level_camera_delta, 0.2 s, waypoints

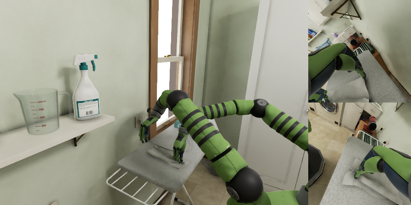R 155 588 912, 6 100 6, -68 8 -73, 0, tips 16 33 146, 15 48 145, 6 35 74. L -46 532 1036, -11 98 -18, 61 21 77, 7, tips 17 -26 146, 15 -62 144, 6 -34 83. Camera 1487, 0 27 96, 100 -1 0

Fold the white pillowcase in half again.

R504494508499500500500t500515499i502486494m500500497 L500500499501500499499t499506498i501501501m500500501
